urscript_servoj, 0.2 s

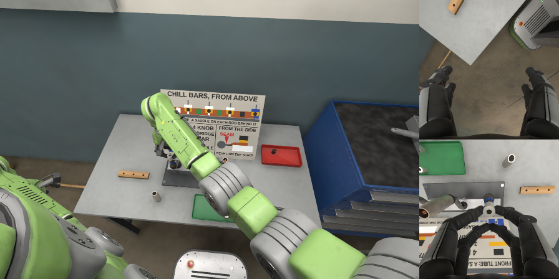R joints -44 36 25 40 137 125 90, 495 198 987, 0 0 -100, 0 100 0, 14, tips 18 -14 146, 18 15 146, -18 6 145, -18 -5 146. L joints 64 -31 81 64 118 150 95, 241 521 1019, 0 0 -100, -76 -65 0, 126, tips 18 74 147, 18 -74 146, -18 -74 147, -18 74 147. Torso joints 820. Base. Head 5 55. Camera 105 9 1656, 57 5 -82, 9 -100 0
servoj([-0.7594, 0.6280, 0.4352, 0.6899, 2.3842, 2.1756, 1.5687]) # right
rq_move(227) # right
set_thumb([0.018, -0.014, 0.146]) # right
set_index([0.018, 0.015, 0.146]) # right
set_middle([-0.018, 0.006, 0.145]) # right
set_ring([-0.018, -0.005, 0.146]) # right
servoj([1.1131, -0.5472, 1.4146, 1.1197, 2.0660, 2.6203, 1.6530]) # left
rq_move(0) # left
set_thumb([0.018, 0.074, 0.147]) # left
set_index([0.018, -0.074, 0.146]) # left
set_middle([-0.018, -0.074, 0.147]) # left
set_ring([-0.018, 0.074, 0.147]) # left
set_torso([0.820])
set_base([0.000, 0.000, 0.0000])
set_head([0.0857, 0.9590])

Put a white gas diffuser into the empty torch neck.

servoj([-0.7583, 0.6273, 0.4291, 0.6914, 2.3901, 2.1665, 1.5729]) # right
rq_move(255) # right
set_thumb([0.018, -0.003, 0.142]) # right
set_index([0.018, -0.001, 0.140]) # right
set_middle([-0.018, -0.008, 0.138]) # right
set_ring([-0.018, 0.010, 0.138]) # right
set_thumb([0.018, 0.073, 0.147]) # left
set_index([0.018, -0.073, 0.146]) # left
set_ring([-0.018, 0.073, 0.147]) # left
set_base([0.000, 0.000, 0.0002])
